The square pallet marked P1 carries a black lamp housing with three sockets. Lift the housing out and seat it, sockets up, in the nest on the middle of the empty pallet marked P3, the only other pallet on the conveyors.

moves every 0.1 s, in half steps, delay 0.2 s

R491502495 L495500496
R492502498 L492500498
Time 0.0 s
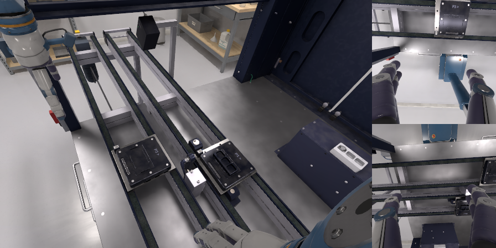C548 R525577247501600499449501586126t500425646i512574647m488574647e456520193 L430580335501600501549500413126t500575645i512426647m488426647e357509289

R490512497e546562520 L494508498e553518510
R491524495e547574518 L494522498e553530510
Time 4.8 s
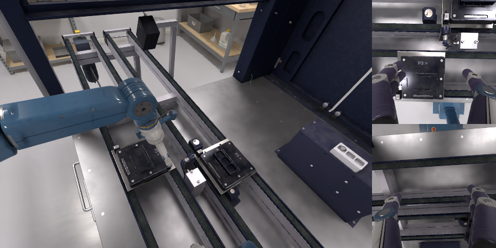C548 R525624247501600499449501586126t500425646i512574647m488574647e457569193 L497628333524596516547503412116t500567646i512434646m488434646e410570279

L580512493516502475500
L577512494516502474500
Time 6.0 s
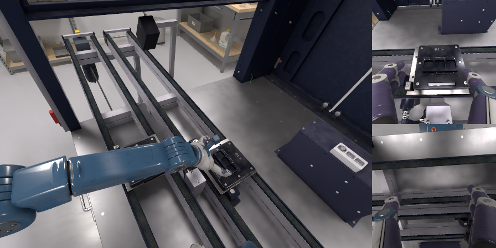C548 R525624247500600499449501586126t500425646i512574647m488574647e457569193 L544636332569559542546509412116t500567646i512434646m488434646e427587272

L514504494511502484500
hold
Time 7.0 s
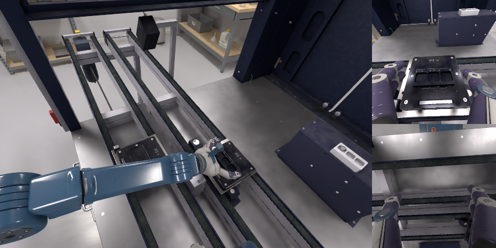C548 R525624247500600499449501586126t500425646i512574647m488574647e457569193 L550637332576547545546510412116t500567646i512434646m488434646e429590271

hold
hold
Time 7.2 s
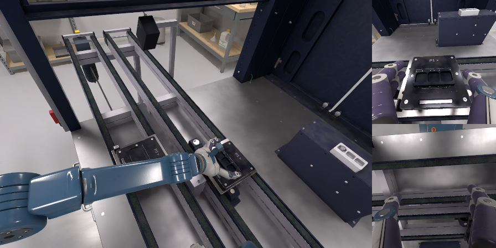C548 R525624247500600499449501586126t500425646i512574647m488574647e457569193 L550637332576547545546510412116t500567646i512434646m488434646e429590271

hold
hold
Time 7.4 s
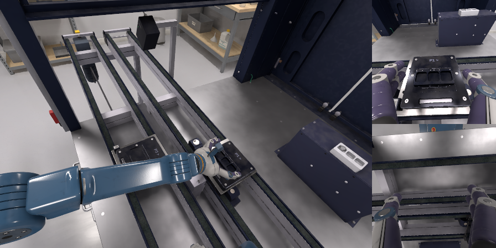C548 R525624247500600499449501586126t500425646i512574647m488574647e457569193 L550636331576547545546510412116t500567646i512434646m488434646e429589271

L491500495
L491502495
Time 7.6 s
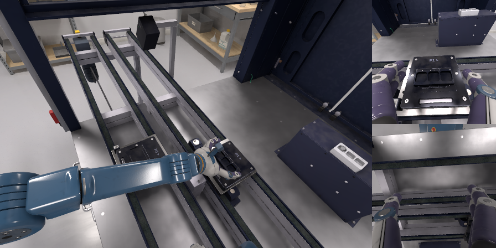C548 R525624247500600499449501586126t500425646i512574647m488574647e457569193 L550637332576547545546510412116t500567646i512434646m488434646e429589271

L490506497
L490508497
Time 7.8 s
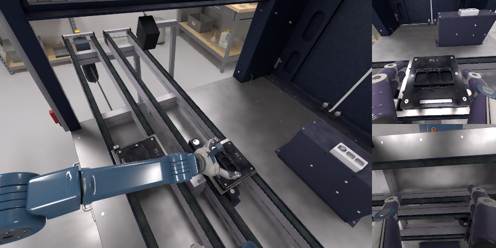C548 R525624247500600499449501586126t500425646i512574647m488574647e457569193 L550637332576547545546510412116t500567646i512434646m488434646e429590271

L493510496
L493512496
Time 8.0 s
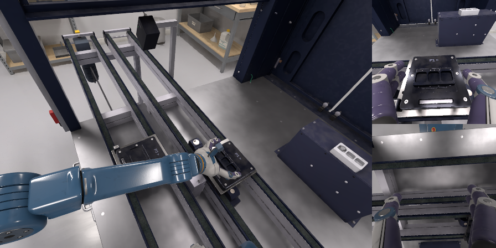C548 R525624247500600499449501586126t500425646i512574647m488574647e457569193 L550638332576547545546510412116t500567646i512434646m488434646e429591272

L493512496
L490510497
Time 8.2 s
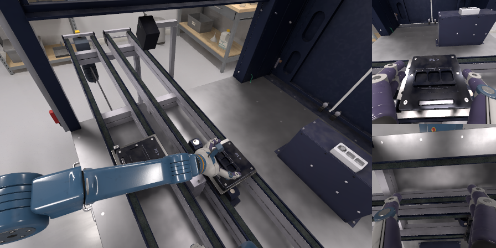C548 R525624247500600499449501586126t500425646i512574647m488574647e457569193 L551639332576548545546510412116t500567646i512434646m488434646e430592272

L490510497
L490510497
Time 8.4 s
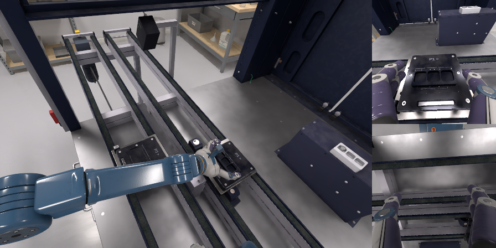C548 R525624247500600499449501586126t500425646i512574647m488574647e457569193 L551640333576547545546510412116t500567646i512434646m488434646e430593272

L491510495
L489510495
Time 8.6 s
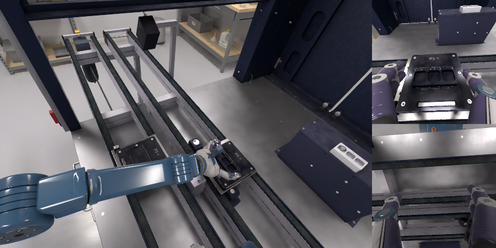C548 R525624247500600499449501586126t500425646i512574647m488574647e457569193 L551641333576548545546510412116t500567646i512434646m488434646e430594273

L489510495502498501500
L489510495
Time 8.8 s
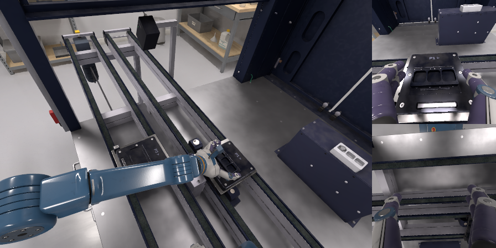C548 R525624247500600499449501586126t500425646i512574647m488574647e457569193 L552642333576547545546510412116t500567646i512434646m488434646e431595273

L489510495
L487508494
